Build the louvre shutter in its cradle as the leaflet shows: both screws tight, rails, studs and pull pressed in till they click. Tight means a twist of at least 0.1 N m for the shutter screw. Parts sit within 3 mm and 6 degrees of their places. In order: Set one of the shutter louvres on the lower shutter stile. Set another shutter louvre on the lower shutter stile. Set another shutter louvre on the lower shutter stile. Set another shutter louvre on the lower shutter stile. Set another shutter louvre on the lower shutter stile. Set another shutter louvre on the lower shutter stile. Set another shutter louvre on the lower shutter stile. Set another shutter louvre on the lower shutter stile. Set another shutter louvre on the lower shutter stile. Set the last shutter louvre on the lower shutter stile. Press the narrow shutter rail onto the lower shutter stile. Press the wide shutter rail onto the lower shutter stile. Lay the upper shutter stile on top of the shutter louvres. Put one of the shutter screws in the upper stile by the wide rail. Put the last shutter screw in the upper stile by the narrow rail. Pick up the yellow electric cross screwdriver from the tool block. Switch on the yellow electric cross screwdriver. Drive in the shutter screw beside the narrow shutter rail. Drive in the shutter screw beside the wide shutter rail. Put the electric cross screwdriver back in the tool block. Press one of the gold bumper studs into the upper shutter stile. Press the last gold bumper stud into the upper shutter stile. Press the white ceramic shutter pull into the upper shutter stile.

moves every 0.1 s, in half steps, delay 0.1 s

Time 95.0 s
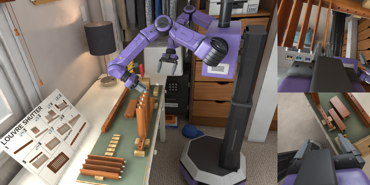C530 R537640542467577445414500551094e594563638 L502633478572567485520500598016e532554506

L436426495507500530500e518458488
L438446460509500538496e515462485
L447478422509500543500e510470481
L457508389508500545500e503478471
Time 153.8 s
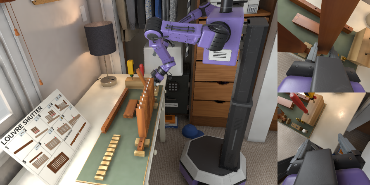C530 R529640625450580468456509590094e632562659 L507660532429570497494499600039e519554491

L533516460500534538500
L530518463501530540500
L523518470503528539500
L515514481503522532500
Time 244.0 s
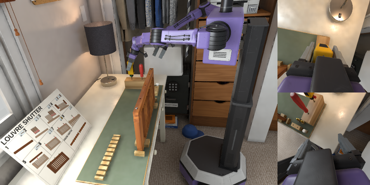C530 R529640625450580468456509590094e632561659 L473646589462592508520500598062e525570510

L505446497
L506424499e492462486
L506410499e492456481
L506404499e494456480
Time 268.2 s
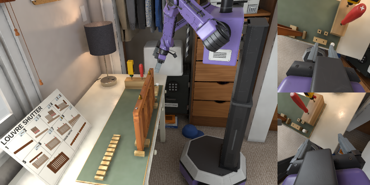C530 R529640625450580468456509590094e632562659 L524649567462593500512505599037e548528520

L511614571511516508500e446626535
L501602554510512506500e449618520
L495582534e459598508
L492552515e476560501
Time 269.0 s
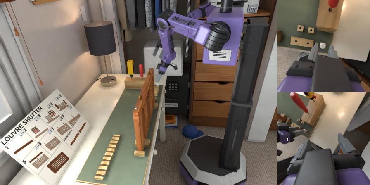C530 R529640625450580468456509590094e632562659 L525669578459591508520500598037e538551525

hold
hold
L496516497e488522495
L495532498501500502500e478542489
L492544498e472560485
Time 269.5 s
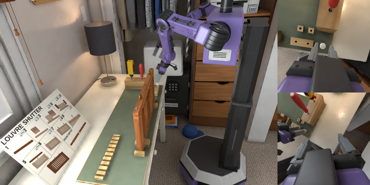C530 R529640625450580468456509590094e632562659 L525671578459591508520500598037e537554524

L491544500e474562485
L491538500e479554486
L494532501e484544488
L496520500e492526493
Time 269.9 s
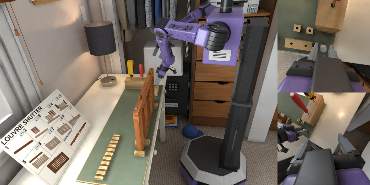C530 R529640625450580468456509590094e632562659 L523679578458591509520500598037e533563522

Le495514496
hold
L501502497500500500463
hold
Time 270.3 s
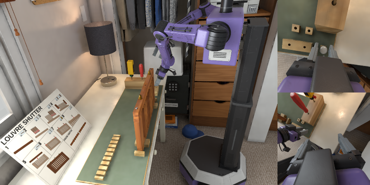C530 R529640625450580468456509590094e632562659 L523679578458590509520500598025e533565521

hold
L499500498
L499496498
L501476497
L500450496498504496500
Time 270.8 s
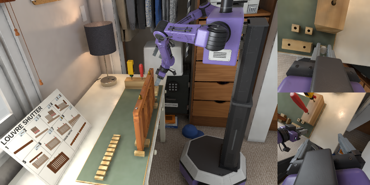C530 R529640625450580468456509590094e632562659 L523679578458591509520499598024e533564521

L498420483494512489500e477432456
L495400469493524483500e462418425
L484392449493532479500e454416396
L476392433495536478500e453422373
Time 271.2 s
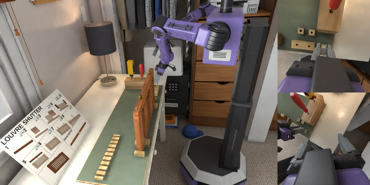C530 R529640625450580468456509590094e632562659 L522664574466594510530500595024e528552511

L463400422498538479500e457436355
L456406417499538480500e465450344
L445414414500540484500e474466337
L440418412503542485500e485484336
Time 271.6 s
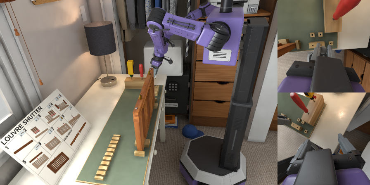C530 R529640625450580468456509590094e632562659 L517650563478596515548497588024e521543487

L436424409505544488500e496500335
L433428409506544490500e507514338
L435432403508546494500
L438436400509546495500
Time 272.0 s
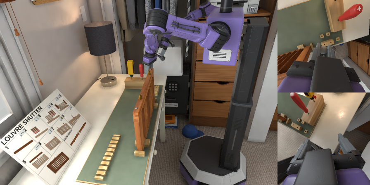C530 R529640625450580468456509590094e632562659 L506637548489597522567491573024e522544460

L445438396511548499500
L453440389511548499500
L463442384510548502500e556546375
L472446379511546503500e564554382
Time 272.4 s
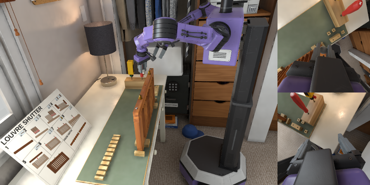C530 R529640625450580468456509590094e632562659 L497627531497595530584486552024e529549437

L485450374510546506500
L495454371508546507500
L506456370508544507500
L512460369508544507500
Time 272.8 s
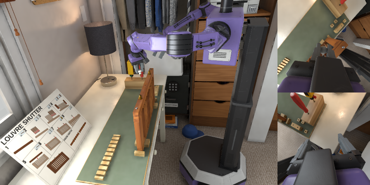C530 R529640625450580468456509590094e632562659 L495617507503593536596488525024e542559419

L521468369507544510500
L526474371508544511500
L530486378507544512500
L530498391507544512500
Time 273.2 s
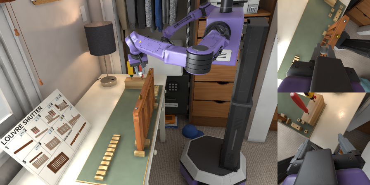C530 R529640625450580468456509590094e632562659 L498613489506592540600492503024e558573409

L526512421506538511500
L518518452505530509500
L509516479501518506500
hold
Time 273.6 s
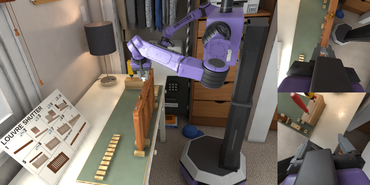C530 R529640625450580468456509590094e632562659 L502614476508590542598499482024e566581407

hold
L500500500500502500500
hold
L499500498
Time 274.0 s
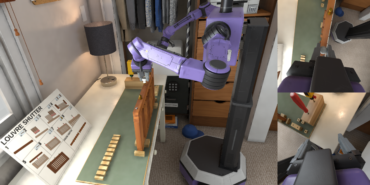C530 R529640625450580468456509590094e632562659 L502615476509591541598500480024e566581407

hold
L503504501
L505508502
L508514502
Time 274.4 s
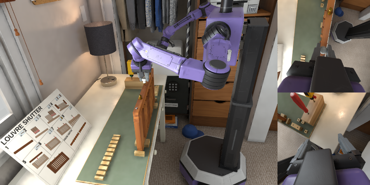C530 R529640625450580468456509590094e632562659 L502615476509591541598500479024e566581407

L505518502
L503518501
L500512500
hold
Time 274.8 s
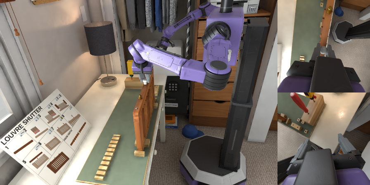C530 R529640625450580468456509590094e632562659 L503618476509591541598500479024e567582407

hold
hold
L500506500
L500512500
L500514500
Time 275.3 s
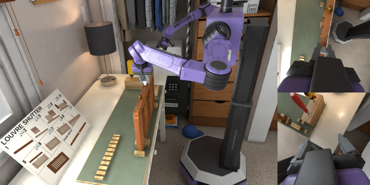C530 R529640625450580468456509590094e632562659 L503619476509591541598500479024e567582407

L499510498
hold
hold
L499502498
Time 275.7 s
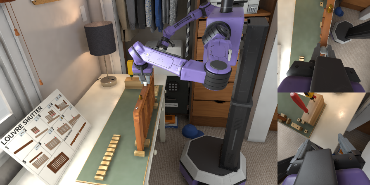C530 R530640625450580468456509590094e632562659 L503619476509591541598500480024e567582407

L499498498
L499496498
hold
hold
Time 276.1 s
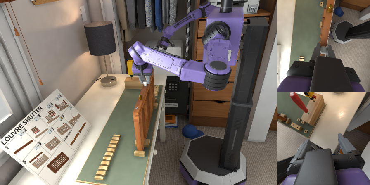C530 R529640625450580468456509590094e632562659 L503619476509591541598499479024e567582407

hold
L499502498
L499508498
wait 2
L499504498
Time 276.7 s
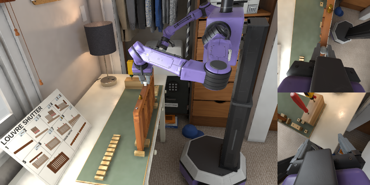C530 R530640625450580468456509590094e632562659 L503619476509591541598500480024e567582407

L499502498500500500514
L499502498500500500513
hold
hold
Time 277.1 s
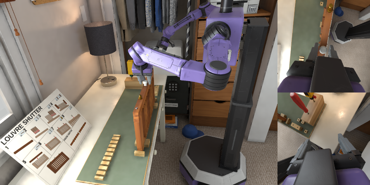C530 R529640625450580468456509590094e632562659 L503620476509591541598499480037e567582407

L501494502
L501478502
L500456500
L500434500
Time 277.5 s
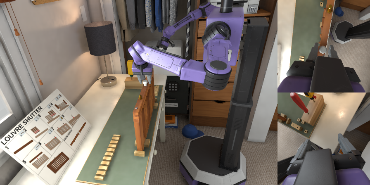C530 R529640625450580468456509590094e632562659 L503615476509591541598500480037e567581407

L500420500500500500540
L500408500500500500540
L500404500500500500540
L500416500500500500516
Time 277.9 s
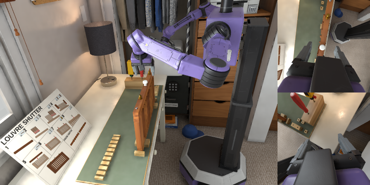C530 R529640625450580468456509590094e632562659 L503602476509591542598500480092e564578407

L500436500
L500462500
hold
hold
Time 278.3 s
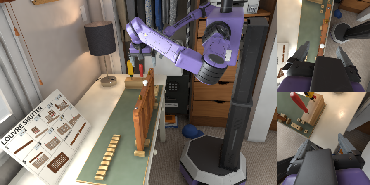C530 R529640625450580468456509590094e632562659 L503594476509591541598500480094e562575408

hold
hold
hold
hold
L503500501
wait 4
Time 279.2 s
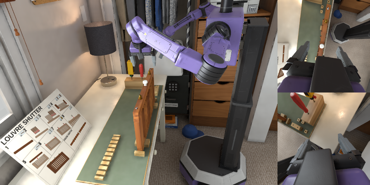C530 R529640625450580468456509590094e632562659 L503594476509591541598500480094e562575408

hold
hold
hold
hold
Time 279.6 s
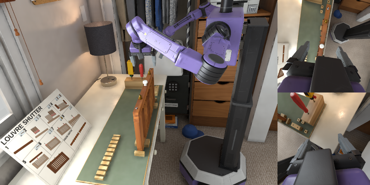C530 R529640625450580468456509590094e632562659 L503594476509591541598500480094e562575408

hold
hold
hold
hold
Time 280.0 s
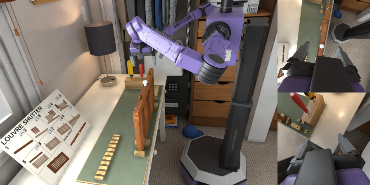C530 R529640625450580468456509590094e632562659 L503594476509591541598500480094e562575408

done
